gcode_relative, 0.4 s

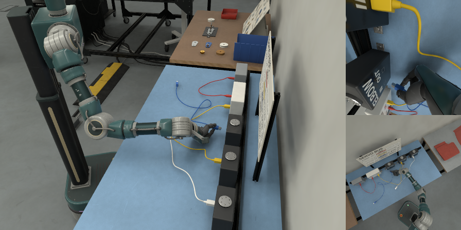R 627 -374 48, 83 56 -6, -5 -3 -100, 2, tips 18 35 125, 16 58 125, 6 45 62, -10 43 56, -22 42 51. Base. Camera 304 -1222 845, 13 77 -63, 98 -20 -3

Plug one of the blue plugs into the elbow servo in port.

G91 G1 X0.3 Y0.2 Z0.2 A0.0 B0.0 C0.0 S0.0
M100 (thumb) -1.4 -1.7 0.6
M100 (index) -0.5 1.0 0.3
